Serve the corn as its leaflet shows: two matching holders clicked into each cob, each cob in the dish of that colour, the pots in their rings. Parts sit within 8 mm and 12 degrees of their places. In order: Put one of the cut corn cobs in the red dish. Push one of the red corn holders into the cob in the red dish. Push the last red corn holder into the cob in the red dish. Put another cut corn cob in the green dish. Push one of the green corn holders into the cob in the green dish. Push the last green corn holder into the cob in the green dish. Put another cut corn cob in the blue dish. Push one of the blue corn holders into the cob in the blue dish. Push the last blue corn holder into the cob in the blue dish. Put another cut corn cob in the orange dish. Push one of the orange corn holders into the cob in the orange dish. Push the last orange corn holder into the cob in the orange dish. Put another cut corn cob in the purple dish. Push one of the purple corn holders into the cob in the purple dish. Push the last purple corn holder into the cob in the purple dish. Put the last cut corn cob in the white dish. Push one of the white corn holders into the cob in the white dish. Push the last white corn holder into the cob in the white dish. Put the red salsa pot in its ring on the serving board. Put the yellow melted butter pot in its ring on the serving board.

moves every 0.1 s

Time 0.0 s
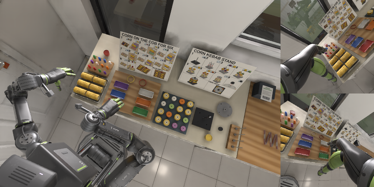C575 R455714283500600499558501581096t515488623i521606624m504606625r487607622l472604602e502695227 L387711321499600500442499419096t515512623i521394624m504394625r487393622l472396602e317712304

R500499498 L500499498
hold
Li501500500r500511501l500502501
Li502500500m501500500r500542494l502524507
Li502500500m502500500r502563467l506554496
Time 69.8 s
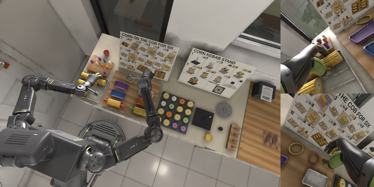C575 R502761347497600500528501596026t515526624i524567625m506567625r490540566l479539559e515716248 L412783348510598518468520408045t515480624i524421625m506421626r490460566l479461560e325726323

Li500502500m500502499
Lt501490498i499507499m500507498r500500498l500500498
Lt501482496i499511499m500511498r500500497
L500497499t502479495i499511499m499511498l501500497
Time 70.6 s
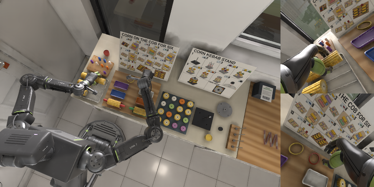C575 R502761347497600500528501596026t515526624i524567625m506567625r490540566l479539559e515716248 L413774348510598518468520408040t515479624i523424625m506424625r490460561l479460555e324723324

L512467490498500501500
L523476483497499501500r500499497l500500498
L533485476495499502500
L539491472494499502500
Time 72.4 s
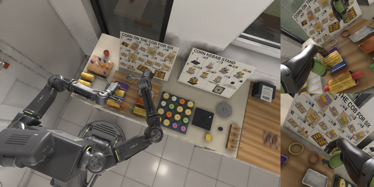C575 R503761347497600500528501596026t515526624i524567625m506567625r490540566l479539559e515716248 L452763322503600499470500404040t515479624i523424625m506424625r490458556l478458551e371717321

L493522504
L494526504499499499500
L497523501
L498520499
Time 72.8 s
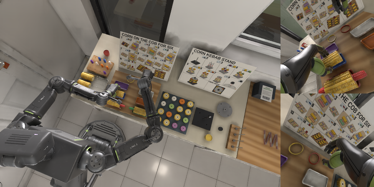C575 R502761347497600500528501596026t515526624i524567625m506567625r490540566l479539559e515716248 L451774323504600498471500404040t515479624i523424625m506424625r490458556l478458551e368724321

L499515499
L499509500
L499505499e502500499
hold
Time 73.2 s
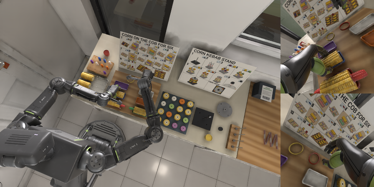C575 R503761347497600500528501596026t515526624i524567625m506567625r490540566l479539559e515716248 L451778323504600498472500404040t515479624i523424625m506424625r490458556l478458551e368726320

L499499500
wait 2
Lt500489498i500506499m500505499
Lt499500500i500501500m500501500
Lt500502500i500498500m500498500
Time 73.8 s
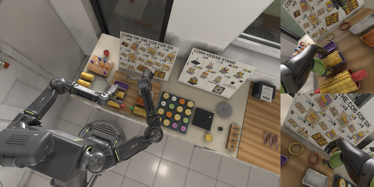C575 R503761347497600500528501596026t515526624i524567625m506567625r490540566l479539559e515716248 L451778323504600498472500404042t514481624i524423625m506423625r490458556l478458551e368726320

Lt500504500i500496500m500496500
Lt500507500i500494500m500494500r500501502l500501501
L499499499t500507500i500496500m500496500r500502506l501502505
Lt501504500i500499500m500499500r500501505l500501503
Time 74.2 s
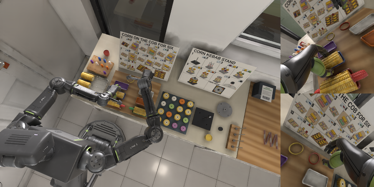C575 R502761347497600500528501596026t515526624i524567625m506567625r490540566l479539559e515716248 L451778323504600498472500404054t514487624i524418625m506418625r490459559l478460554e368726320

Li500501500l501501505
Lr500500502l501501504
L499498499
L499492499r500500502l500501502
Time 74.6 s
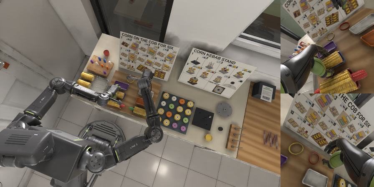C575 R503761347497600500528501596026t515526624i524567625m506567625r490540566l479539559e515716248 L451778323504600498472500404054t515488624i524419625m506419625r490459563l479461558e368726320

L499483500r500500502l500500502
L497476503t500499500i500501500m500501500r500500502
L494471508r500500502
L488475519t500496500i500502500m500502500
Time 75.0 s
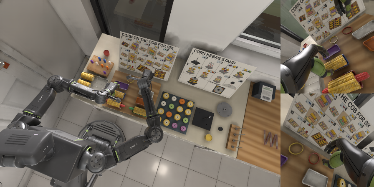C575 R503761347497600500528501596026t515526624i524567625m506567625r490540566l479539559e515716248 L450769325504600498472500404053t515487624i524420625m506419625r490459565l478461560e367722322

L482483531t500489499i500505500m500505499r500500499l501500498e480488510
L478491539t500497500i500502500m500502500r500500501l501500500e475490510
L475494544t500490499i500506499m500506499r500500499l500500498e471492509
R496498500499500497500 L474496544t500499500i500501500m500501500r500500501l500500501
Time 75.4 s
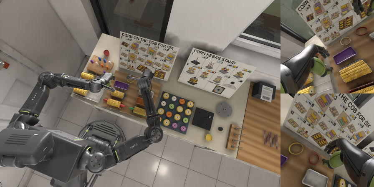C575 R503761347497600500528501596026t515526624i524567625m506567625r490540566l479539559e515716248 L439764343504600498472500404039t515478624i524425625m506425625r490460565l479461559e356717326

R492499501498500493500 L475497544501500500500t500493499i500504499m500503499r500500499l500500499
R488499503496500489500 L475497545t500501500i500500501m500500501r500500501l500500501
R486499505495501485500 L475496545500500500500t500504501m500501501
R483498506494501483500 L474496545t500501501m500500501
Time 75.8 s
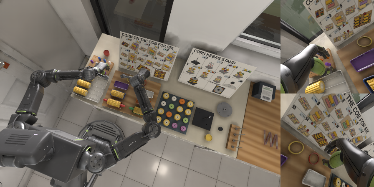C575 R498761348515599494529501596026t515526624i524567625m506567625r490540566l479539559e512715254 L428763362504600498471500404039t515479624i524425626m506425625r490460565l478461559e345716327

R482499505494501483500 L474496545t500492499i500504499m500504499r500500499l501500499e483493502
R483499505494501483500e483494526 L475497544t500497500i500503500m500502500r500500501l501500500
R483500505494500483500e481493527 L475496544t500491498i500507499m500506499r500500499l501500499
R484499505494500483500 L475496544t500501500i500501500m501500500r500500501l500500501
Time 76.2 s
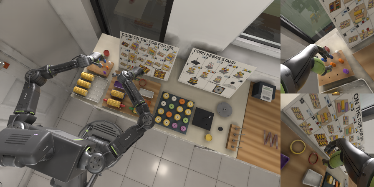C575 R492761350540591486530501595026t515526624i524567625m506567625r490540566l479539559e505713265 L417762381504600498471500404027t515472623i524431625m506430625r490460565l479461559e338714328

R484500505494501482500 L475496544t501492498i500504499m500504499r500500499l500500499
R484500505494501482500 L475497543t500502501i500501500m500500501r500500501l500500501
R484500505494501483500 L476497542501500501500t500494499i500504499m500504499r500500499l500500499
R484500504494500483500 L479497538t499503501i500499500m500500501r500500501l500500501
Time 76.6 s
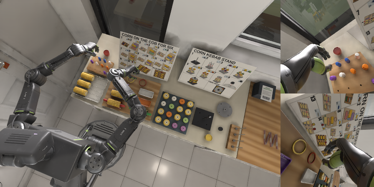C575 R486761353562576478532501595026t515526624i524567625m506567625r490540566l479539559e494712275 L406761401504600498471500404021t515469623i524433624m506432624r490460565l479461559e339713328

R484501504494500483500 L483496530t500494499i500503500m500504499r500500499l500500499
R485501504495501483500 L489498519t500501500i500499500m500501500r500500501l501500500
R486501504495501483500 L495498507t501492498i499504499m500505498r500500498l501500498
R487501503495500485500 Lt500506502i500499501m500499501r500500501l500500501
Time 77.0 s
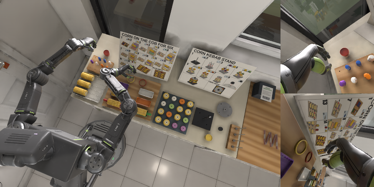C575 R481761354579555473532500595026t515526624i524567625m506567625r490540566l479539559e481714283 L402761408504600499471500404016t516466622i523435624m506435624r490460565l479461558e342712328

R489500502496500488500 Ll500500501
R493499501497500492500 L500499498500500500500
hold
hold
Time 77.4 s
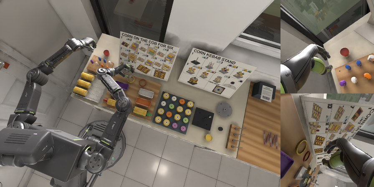C575 R478761355584547471532500595026t515526624i524567625m506567625r490540566l479539559e474715286 L402761408504600499471500404025t515473625i524433626m506433625r490460566l479461560e342712328

hold
hold
L501499498
R502500498 L502498498
L502498498
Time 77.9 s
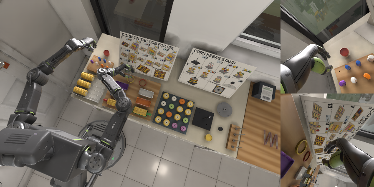C575 R478761355584547471532500595026t515526624i524567625m506567625r490540566l479539559e474715286 L402761408504600499471500404025t515473625i524433626m506433625r490460566l479461560e342712328

R501500498
hold
hold
hold
B502505508
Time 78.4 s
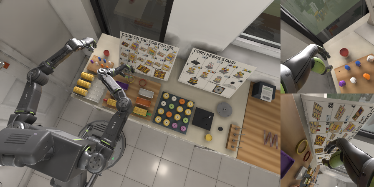C575 R479761355584547471532500595026t515526624i524567625m506567625r490540566l479539559e474715286 L402761408504600499471500404025t515473625i524433626m506433625r490460566l479461560e342712328

R501499499 B507515523
B512527541
B516535554
B518539560
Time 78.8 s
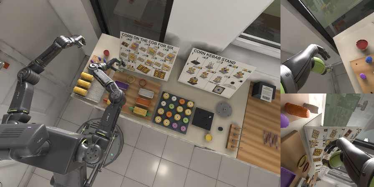C575 R456761371586547481522500598026t515526624i524567625m506567625r490540566l479539559e458715302 L374761415504600499482500402025t515473625i524433626m506433625r490460566l479461560e323712329

B517538558
B514533549
B510522534
B504510516
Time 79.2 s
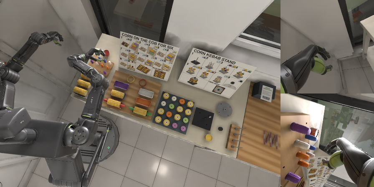C575 R423761389588546493508500600026t515526624i524567625m506567625r490540566l479539559e435715321 L336761421505600500496500400025t515473625i524433626m506433625r490460566l479461560e296712329

hold
hold
hold
hold
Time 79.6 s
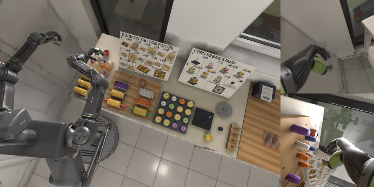C575 R422761389588547494507500600026t515526624i524567625m506567625r490540566l479539559e434715322 L334760420504600500497500400025t515473625i524433626m506433625r490460566l479461560e296712328

hold
hold
hold
hold
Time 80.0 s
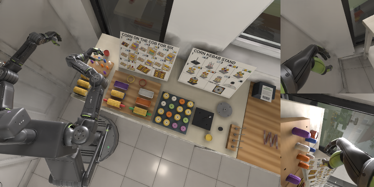C575 R420761390588547494507500600026t515526624i524567625m506567625r490540566l479539559e434715322 L333761421504600500497500400025t515473625i524433626m506433625r490460566l479461560e295712328

hold
R501511500
R501522500
R501526500
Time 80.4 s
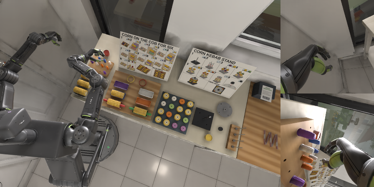C575 R420766390588547494507500600026t515526624i524567625m506567625r490540566l479539559e433718322 L333761421504600500497500400025t515473625i524433626m506433625r490460566l479461560e296712328

R501523499
R501519498
R501514499
R501509499
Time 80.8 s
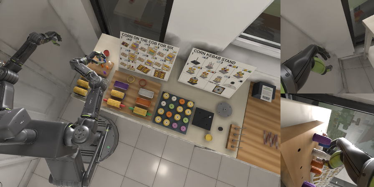C575 R421775390588547494507500600026t515526624i524567625m506567625r490540566l479539559e430723320 L333761421504600500497500400025t515473625i524433626m506433625r490460566l479461560e296712328

R500506499t500505500i500495500m500495500
R500503499
Ri500494500m500495500
Rt500504500i500494500m500495500
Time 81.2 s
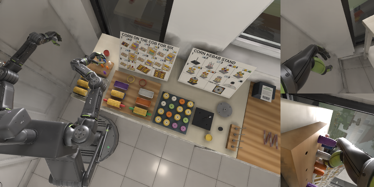C575 R420777390588547494507500600017t515530624i524563626m506562625r490540566l479539559e429725320 L333761421504600500497500400025t515473625i524433626m506433625r490460566l479461560e296712328

Rt500504500i500499500m500495500
Rt500504500m500495500
Rt500502500i499496499m500499500
Rt501506498i499493498m500498498r500500499l500500499
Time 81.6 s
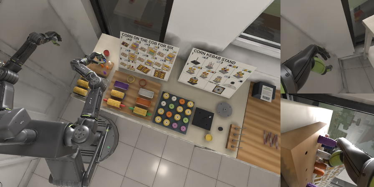C575 R420777390588547494507500600014t515532625i524562626m506559626r490540566l479539559e429725320 L333761421504600500497500400025t515473625i524433626m506433625r490460566l479461560e296712328

R501500499t501511496i498491498m500495497r500500497l500500497
Rt501513495i498491497l501500497
Rr500500497
R501498498t502512497m499495498r500500497l501501497
